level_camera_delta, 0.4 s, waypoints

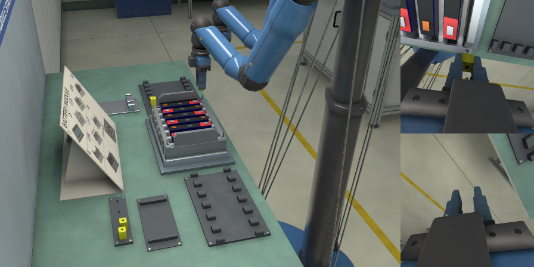R 86 778 1885, 0 100 0, -98 0 19, 24. L 4 752 1558, 0 100 0, -25 0 97, 19. Base. Camera 895, 0 53 85, 100 0 0

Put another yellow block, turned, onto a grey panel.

R500500500 L506516502500500500491 B500500500
